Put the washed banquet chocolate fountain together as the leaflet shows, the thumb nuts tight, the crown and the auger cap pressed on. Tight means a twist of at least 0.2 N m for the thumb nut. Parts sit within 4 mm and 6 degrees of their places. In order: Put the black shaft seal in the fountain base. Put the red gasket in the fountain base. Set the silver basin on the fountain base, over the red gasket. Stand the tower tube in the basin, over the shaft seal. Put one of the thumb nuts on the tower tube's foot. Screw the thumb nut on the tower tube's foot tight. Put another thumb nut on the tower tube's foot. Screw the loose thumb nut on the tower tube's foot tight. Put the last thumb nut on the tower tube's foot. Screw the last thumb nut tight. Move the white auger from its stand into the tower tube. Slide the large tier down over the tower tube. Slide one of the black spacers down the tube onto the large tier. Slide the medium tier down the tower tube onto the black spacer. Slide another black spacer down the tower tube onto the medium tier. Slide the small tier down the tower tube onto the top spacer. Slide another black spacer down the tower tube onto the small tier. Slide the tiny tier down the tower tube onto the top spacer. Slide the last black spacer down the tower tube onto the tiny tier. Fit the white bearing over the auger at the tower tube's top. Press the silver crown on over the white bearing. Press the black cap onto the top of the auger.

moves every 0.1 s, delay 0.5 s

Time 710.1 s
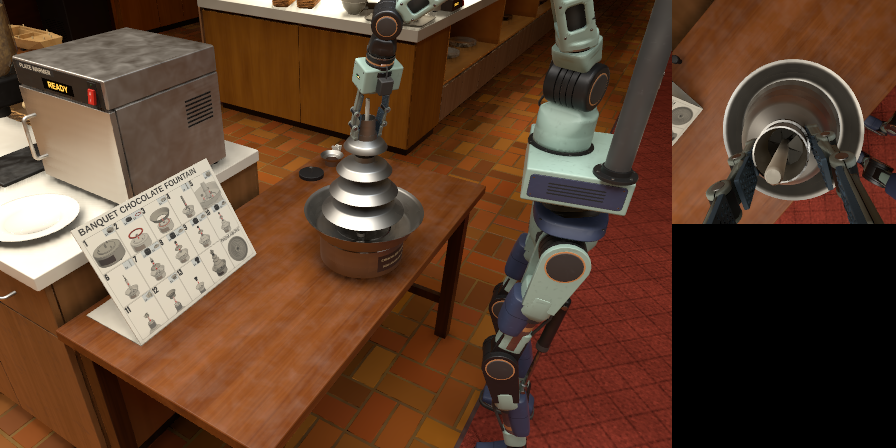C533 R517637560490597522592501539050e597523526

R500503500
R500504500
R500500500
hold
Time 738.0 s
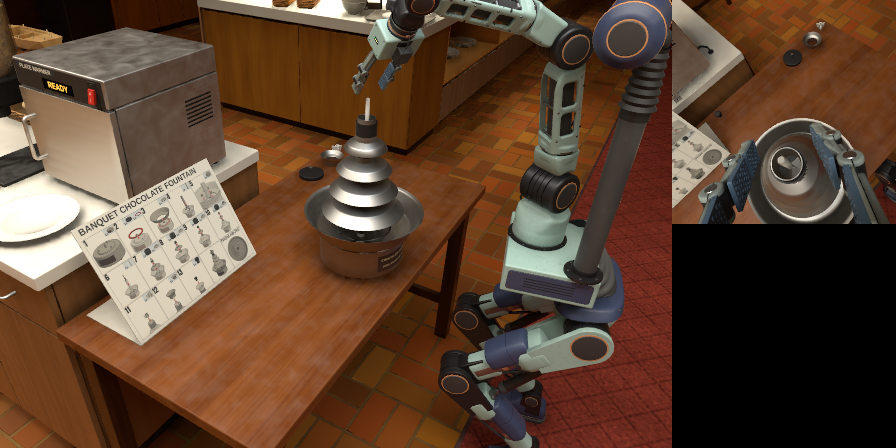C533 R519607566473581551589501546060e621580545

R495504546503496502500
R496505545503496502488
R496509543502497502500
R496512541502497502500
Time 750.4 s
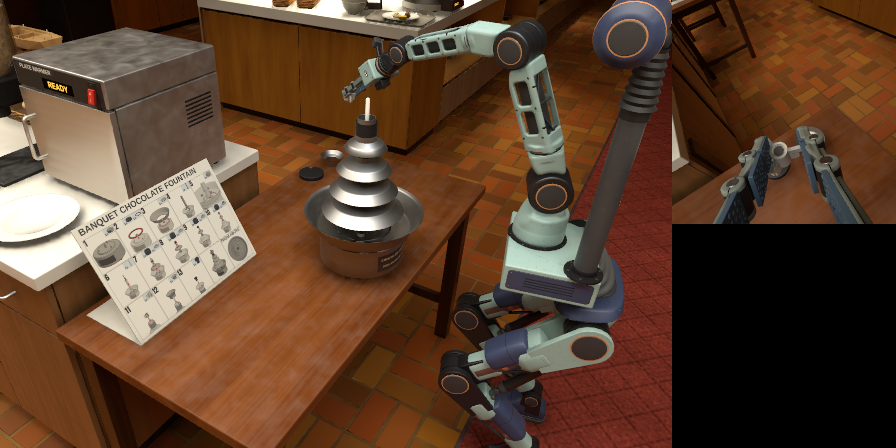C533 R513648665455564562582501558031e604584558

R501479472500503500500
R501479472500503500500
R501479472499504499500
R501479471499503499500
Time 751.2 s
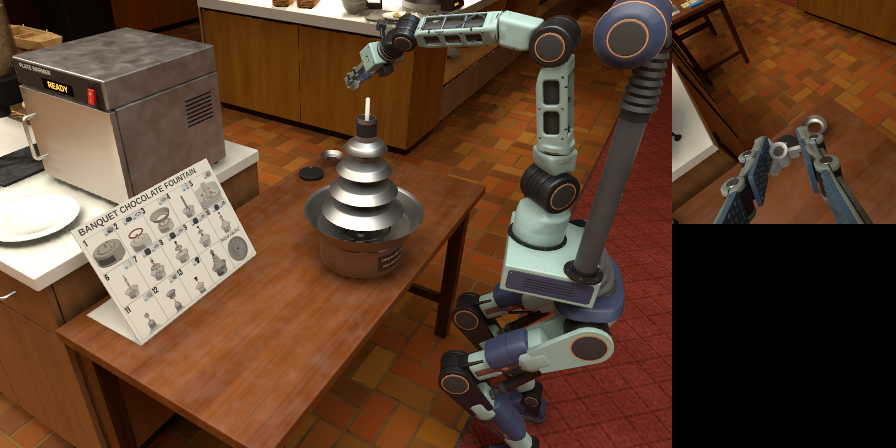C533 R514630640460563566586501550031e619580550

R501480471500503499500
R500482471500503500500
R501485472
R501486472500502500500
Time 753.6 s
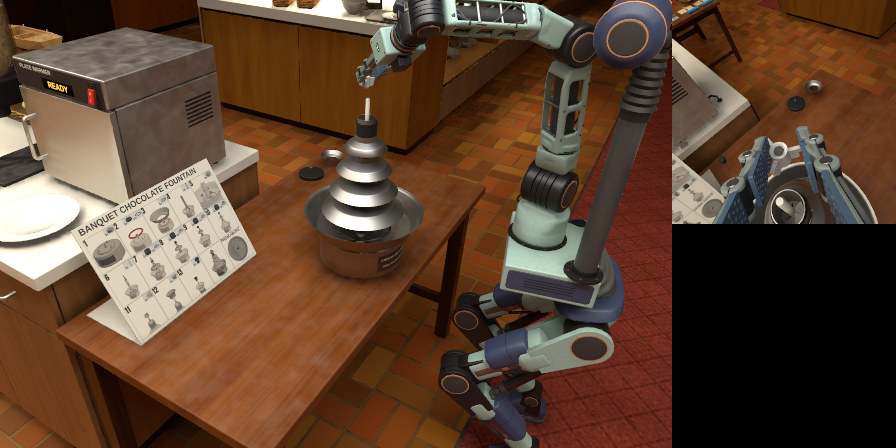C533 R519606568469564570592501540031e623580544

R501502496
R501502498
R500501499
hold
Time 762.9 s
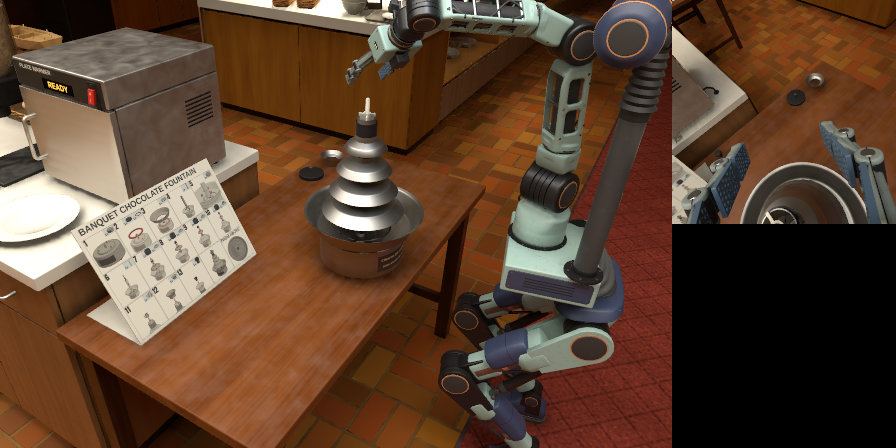C533 R517609583467570564589500545080e626579549

R495520539498498499500
R495525536498498499500
R495529535
R494531534499499499500
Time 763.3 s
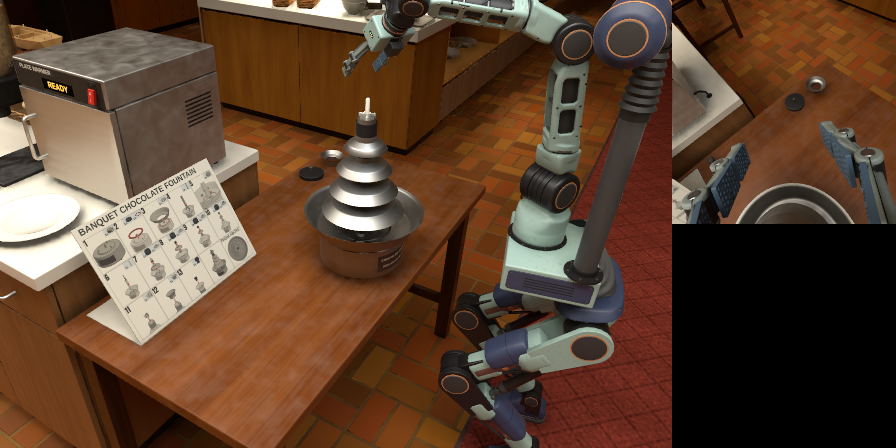C533 R515611602467574558587500549080e624579550

R495532533499498499500
R495532533498498499500
R495532534e475507502
R494532533499499500500
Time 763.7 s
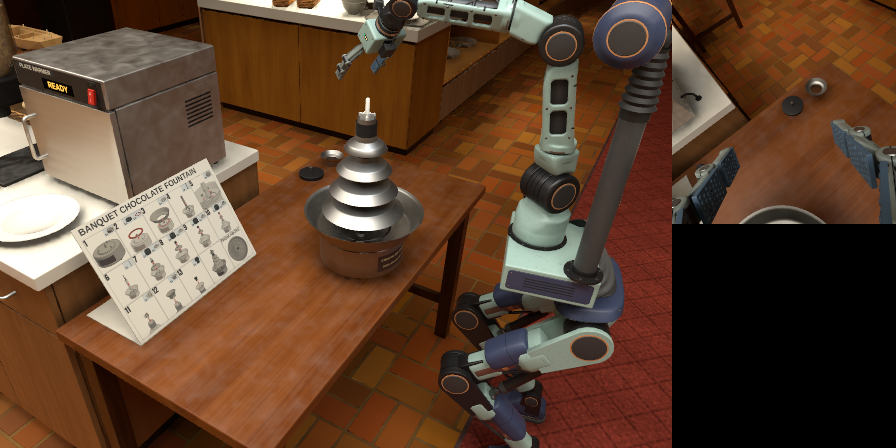C533 R513621619467577555586501551102e617580549

R495531533498499499500
R495531534498499499500
R494532533499499499500
R494532533499499499500
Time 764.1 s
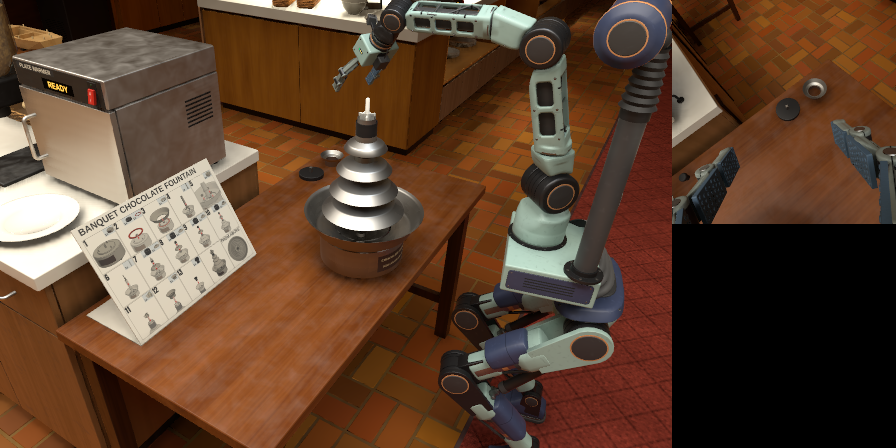C533 R511634634467579552585501553102e607583550

R494531534498498499500
R495531534
R495531534499499500500
R494531532499499500500
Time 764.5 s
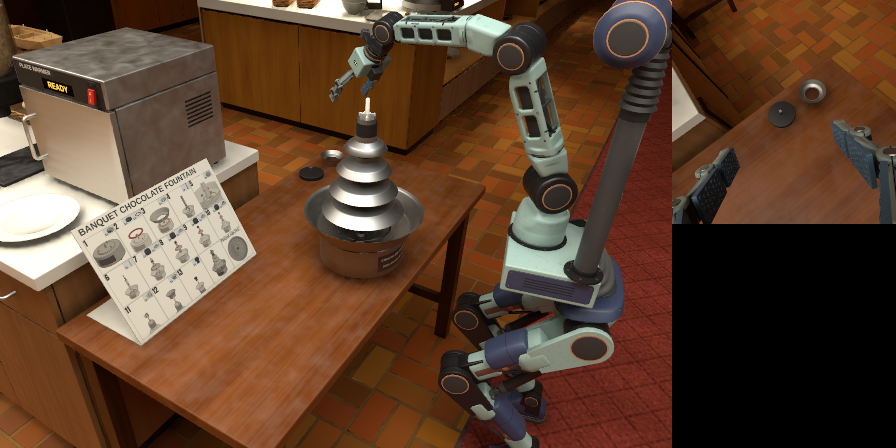C533 R509648649468581549584501554102e596588556

R494531533498499499500
R494531533
R494532531499499500500
R493532529
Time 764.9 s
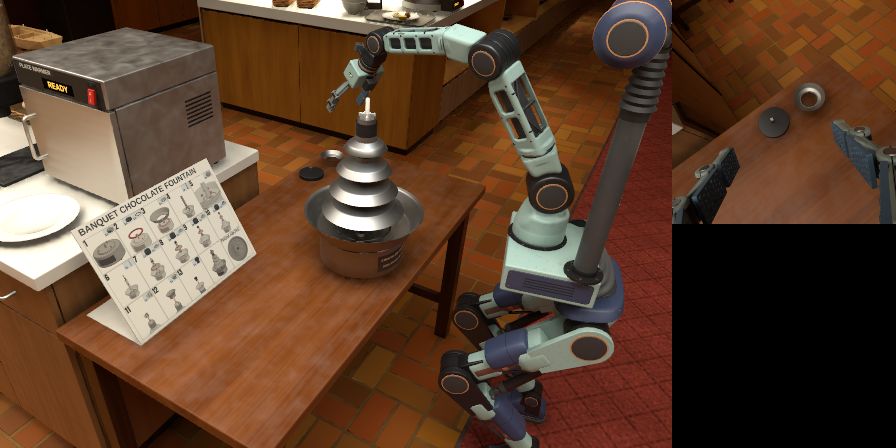C533 R506662664468582547583501556102e586595567

R493531529500499500500
R493531527
R493532527
R492532525
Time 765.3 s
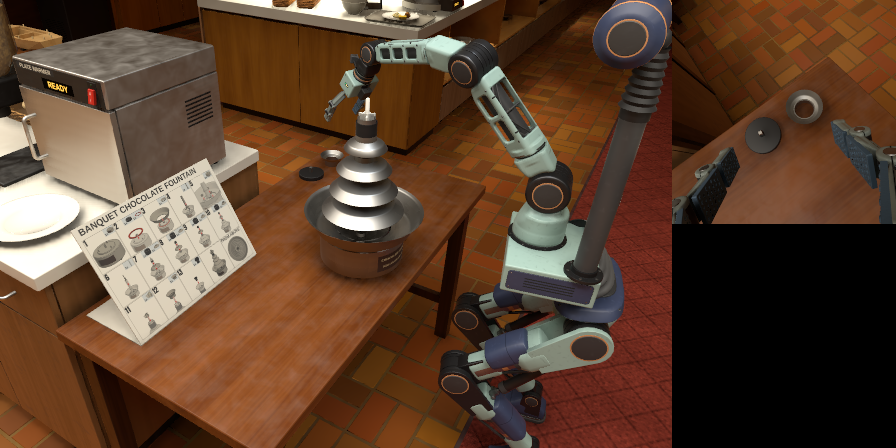C533 R504675679469584544582501557102e579605581

R492532525
R493532523
R494530519
R495528515
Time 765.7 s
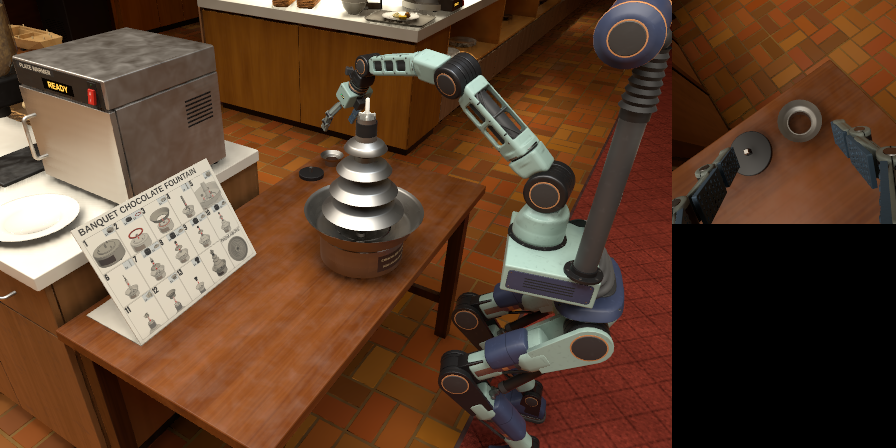C533 R501689691469585543582501557102e574617592

R496525511
R498521508
R498516504
R499512502
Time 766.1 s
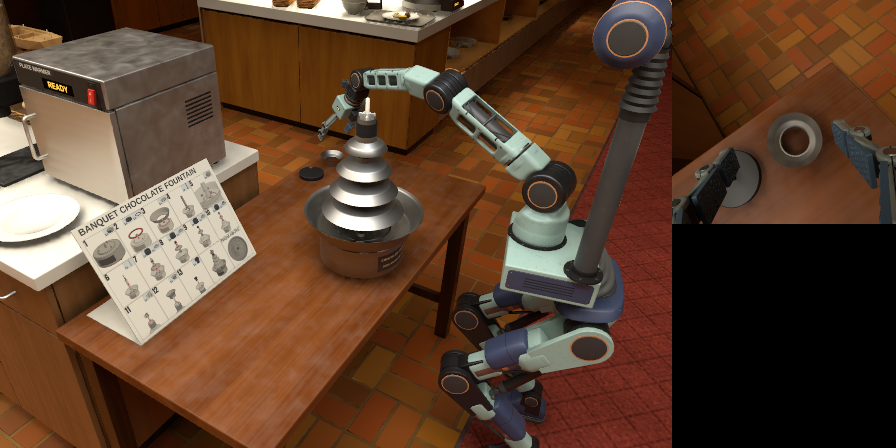C533 R498703702469585543582501557102e571632602

R500509500
hold
hold
R500500500
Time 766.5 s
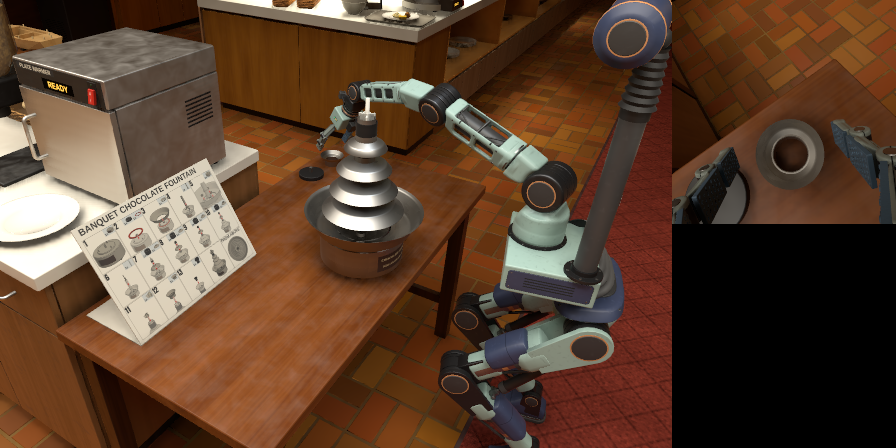C533 R497714706469584543582501558102e570639606

hold
hold
hold
R500500500500500500495
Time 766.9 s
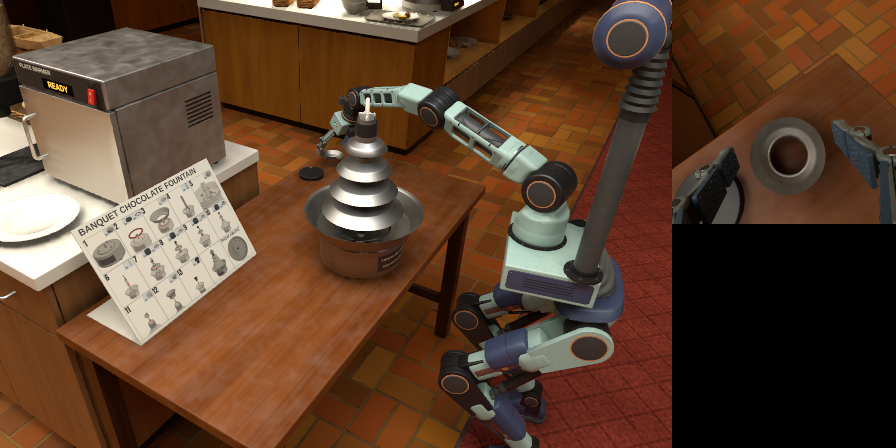C533 R497717706468584544582501558102e570640606

R500502500
R500505500
R500506500
R500506500
R500506499
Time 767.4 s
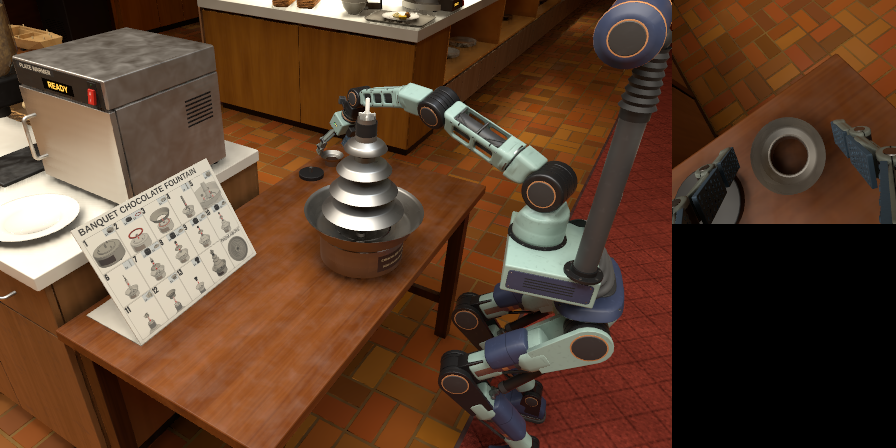C533 R497717706468584544582501558102e570640606

R500506499
R499505500
R499506500
R500506500
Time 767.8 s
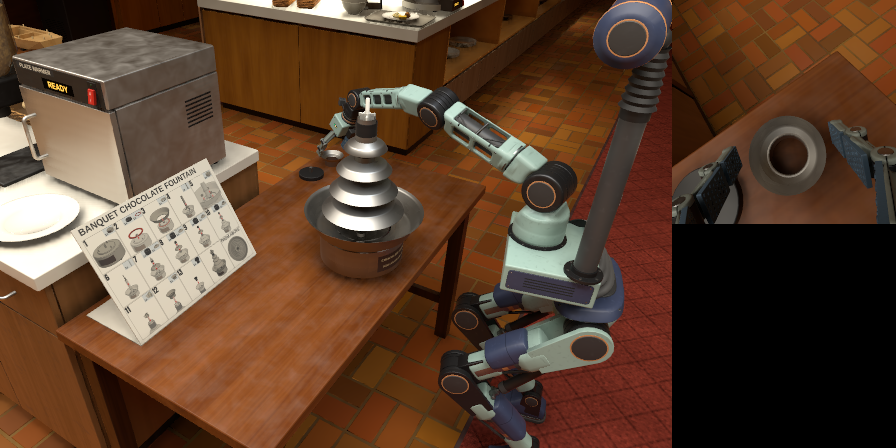C533 R497719706468584544582501558097e570641607

R500506500
R500505500
R500505500
R500503500
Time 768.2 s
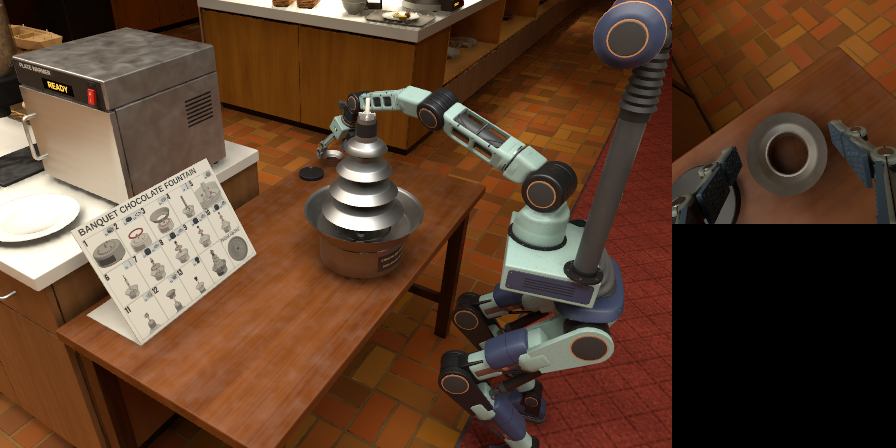C533 R497721706468584544582501558097e570642607

hold
hold
hold
hold
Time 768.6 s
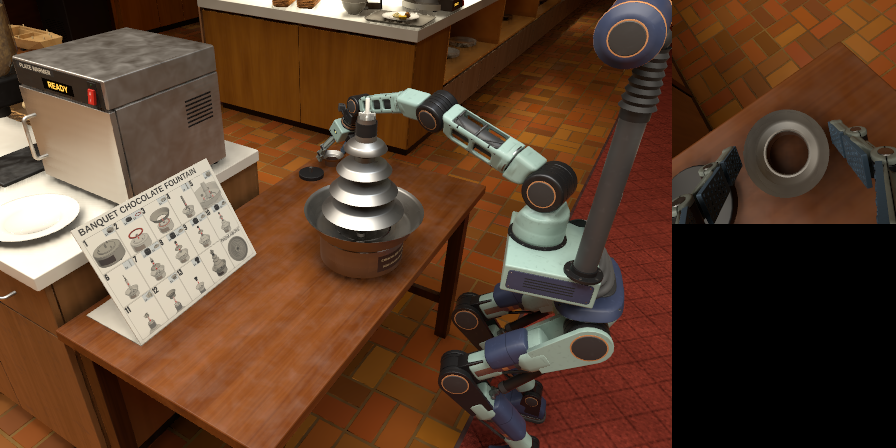C533 R497724706468584544582501558097e569643607

R500500500500500500475
hold
hold
hold
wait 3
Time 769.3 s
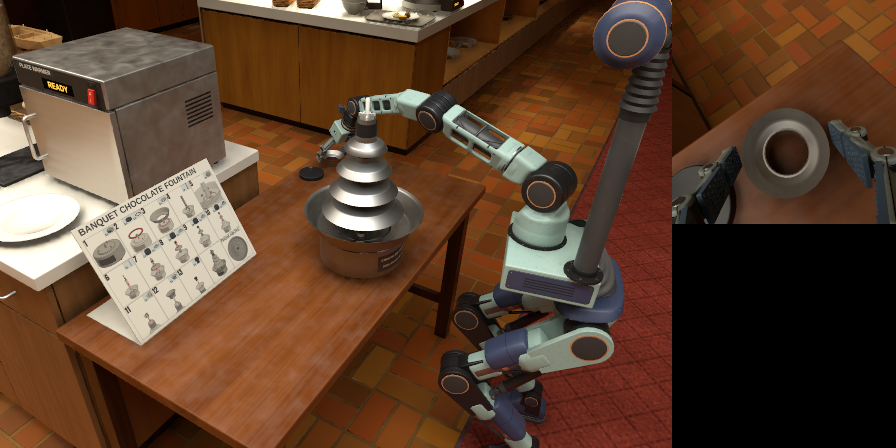C533 R497724706468584544582501558094e569643607

hold
R500499500
R500498500
R500496500
R500495500
R500494500
R500493500
R500493500
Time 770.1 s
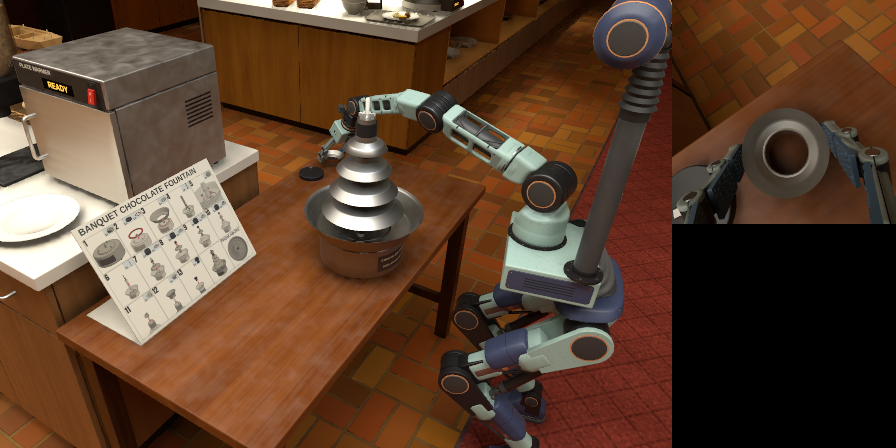C533 R497724706468584544582501558084e569643607

R501493500
R500494500
R500495500
R500497501
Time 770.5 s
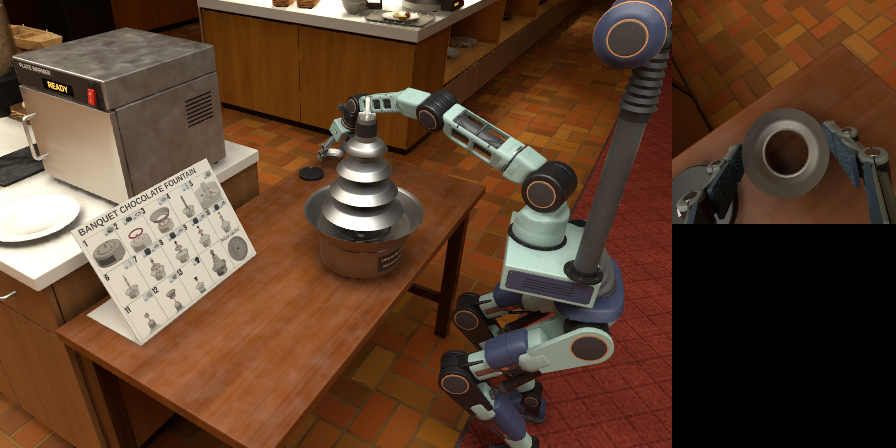C533 R497722706468584544582501558084e570642607

R500497500
hold
hold
hold
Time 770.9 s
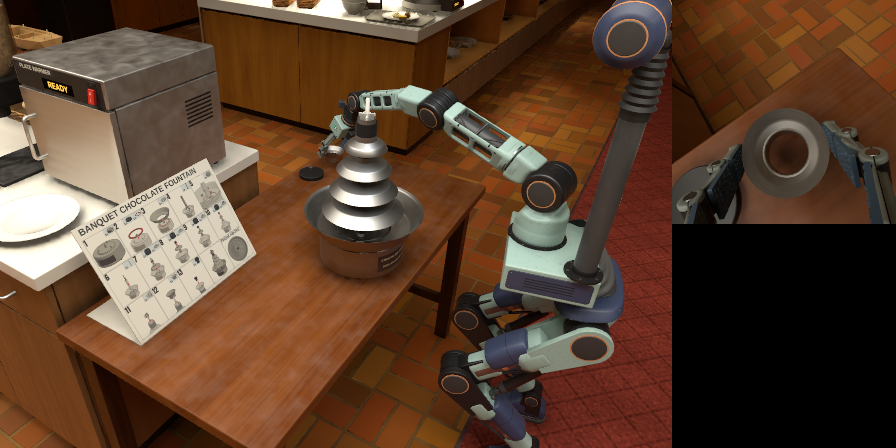C533 R497719706468584544582501558084e570641606

hold
hold
R500498500
R501495499
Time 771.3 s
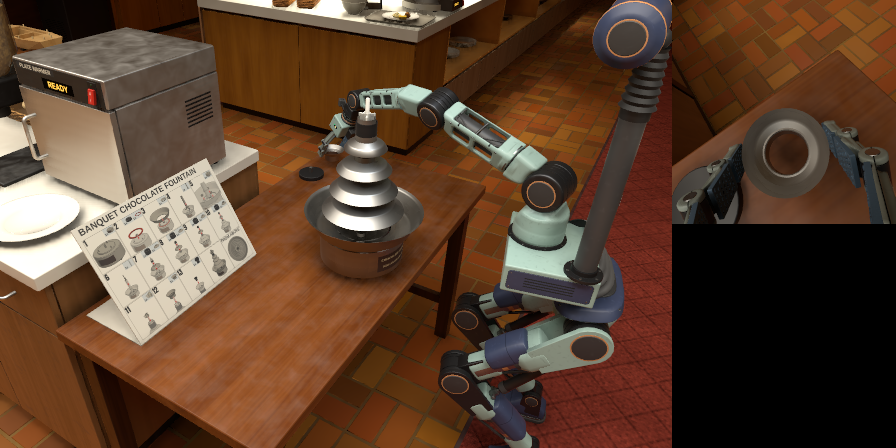C533 R497719706468584544582501558084e570641606

R501492497
R501490496
R501488495
R502484493
R502480489
R502477487
R503474485
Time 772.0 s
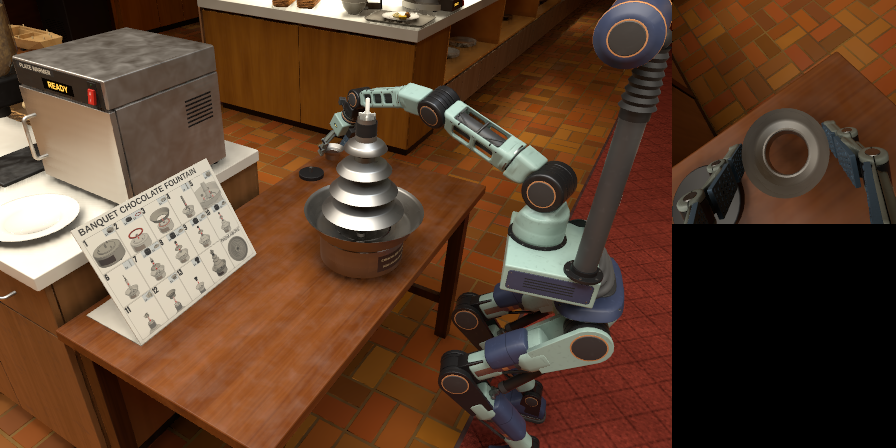C533 R497716705468584544582501558084e570638605

R504473483e502477482
R504472480
R504471479
R505470478
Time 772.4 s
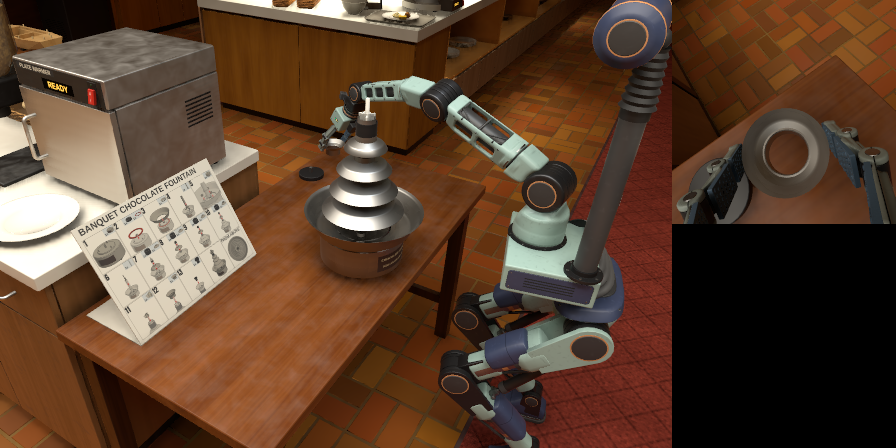C533 R498709702468584544582501558084e571630601

R505470477
R505470476
R505469476
R505469477
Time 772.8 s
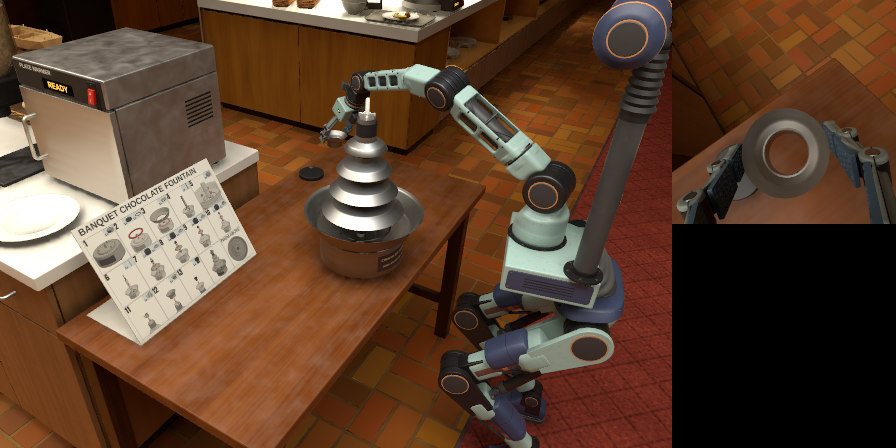C533 R499697694468584544582501558084e573619592

R504469476
R504470476
R504470477
R504470476
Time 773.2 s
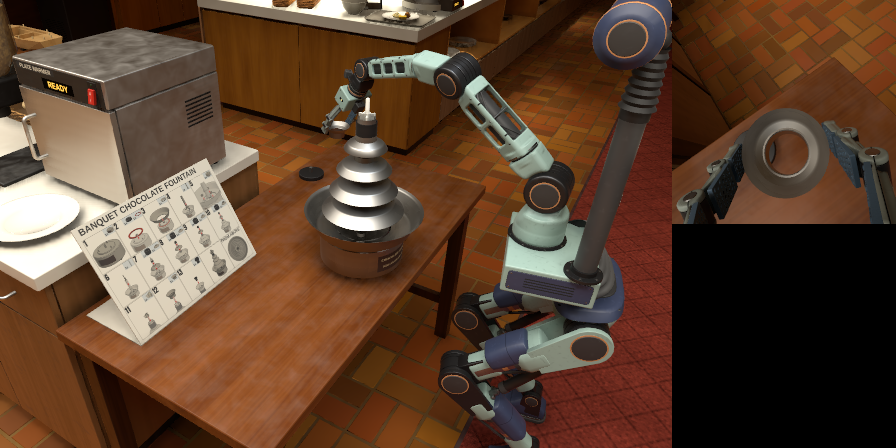C533 R501684684468584544582501558084e577608583

R505470476
R504471475
R504473474499501500500
R504474473499502500500
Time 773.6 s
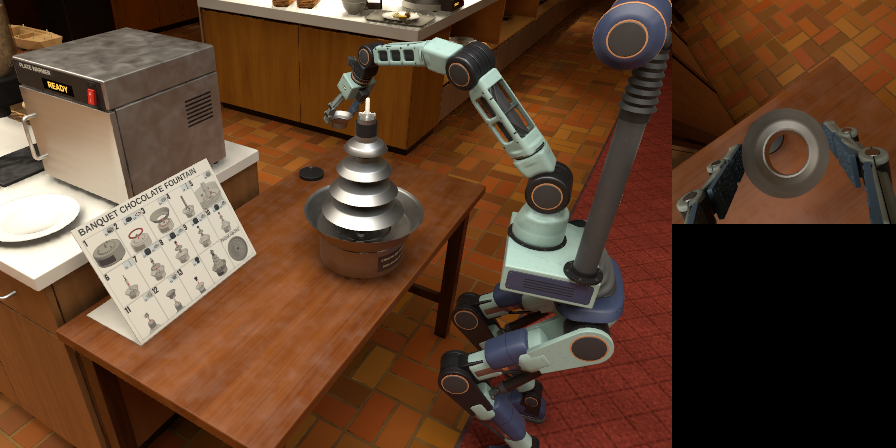C533 R503671673468584544582501558084e582600574

R505474472500502499500
R505474471500502499500
R505475470
R505476471500502500500
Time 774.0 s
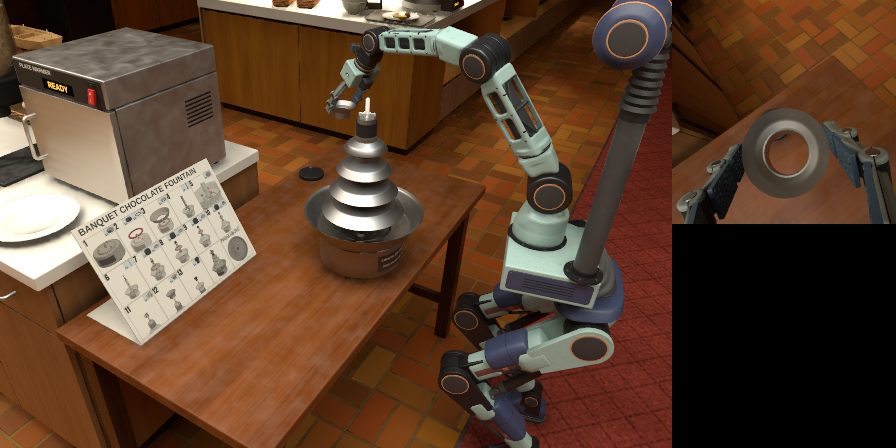C533 R505658662468584544582501557084e588593566

R505476470500502500500
R504476469500502499500
R505477469499502499500
R504477469499503500500
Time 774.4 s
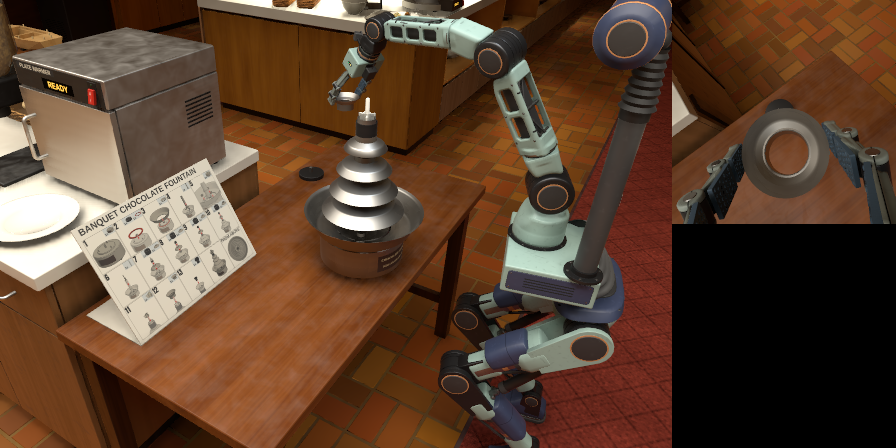C533 R507646650470584545584501555084e595589559

R505477470
R504477471500502500500
R504477470500502500500
R505477469500502499500
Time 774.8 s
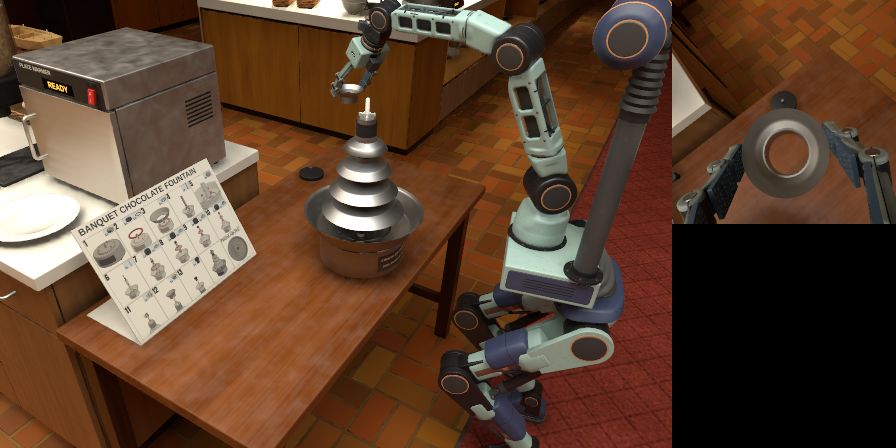C533 R509636637471584546585501553084e602585553

R505477470500502499500
R504476470500502500500
R504476470500502500500
R504477469499502500500
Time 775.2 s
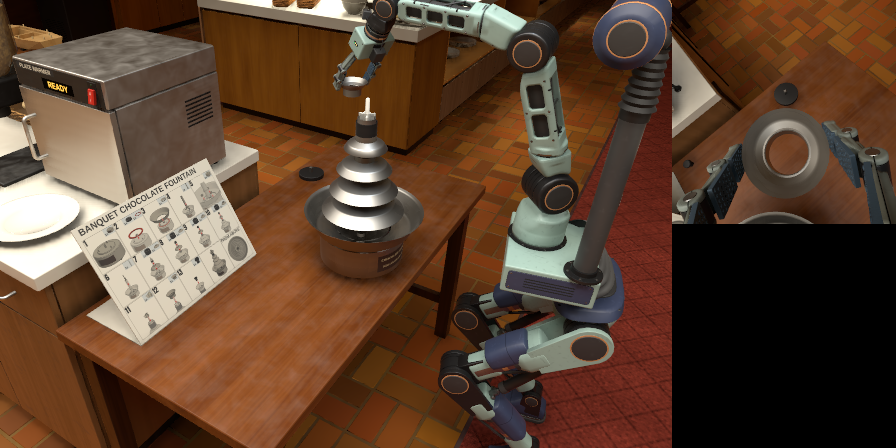C533 R511626623472584546587501549084e608583550

R504479470499502500500
R504481471500502499500
R504484470500502499500
R503488471
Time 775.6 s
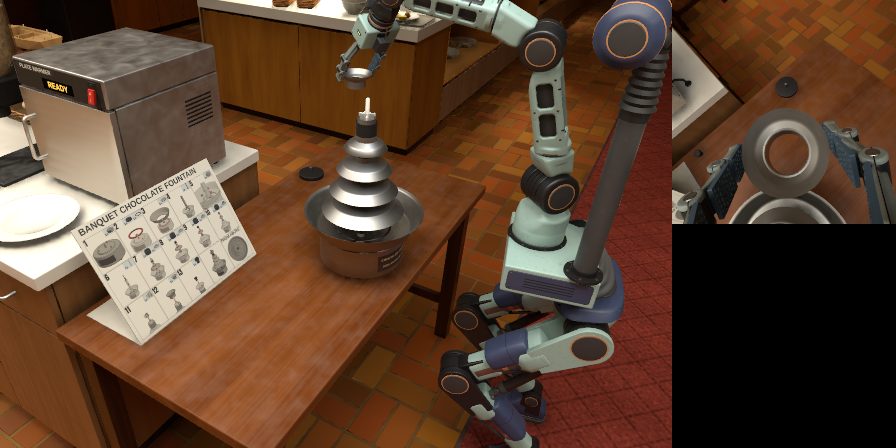C533 R513615610474584547588501547084e611582548

R503490472500501500500
R503492473
R503495473
R502498473
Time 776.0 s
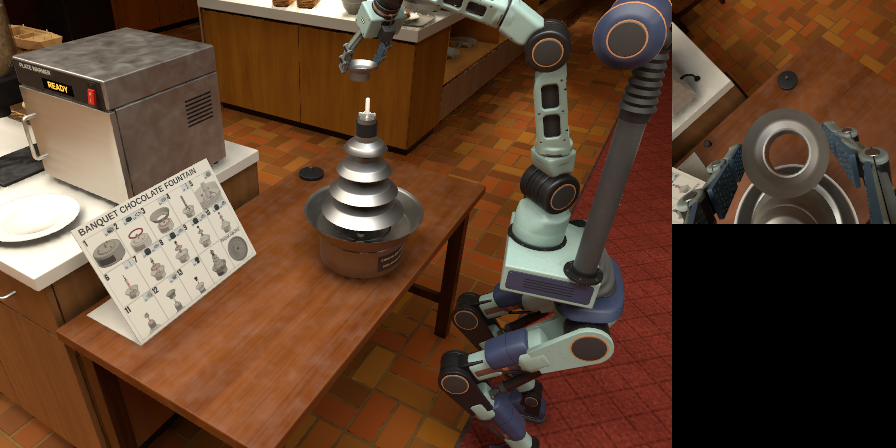C533 R515606597476584548590501544084e612582545

R502500472
R502501472
R502501473e502499492
R502501476
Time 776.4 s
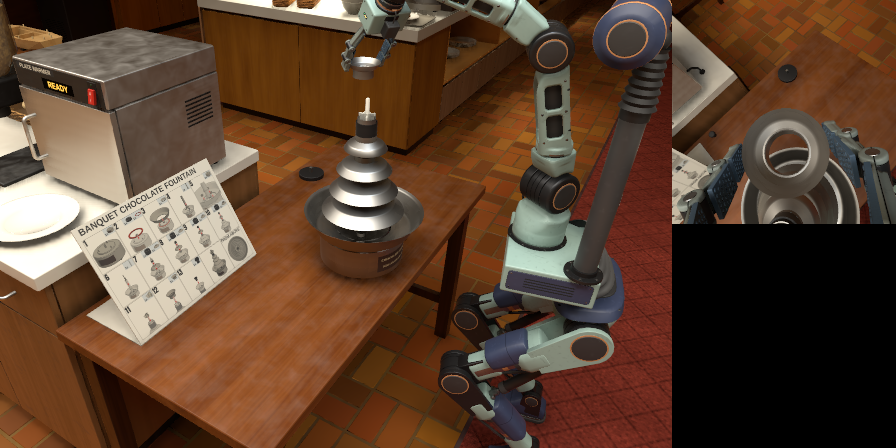C533 R516602585476584548590501543084e613582544

R502501478
R502500483
R501500486
R501500489
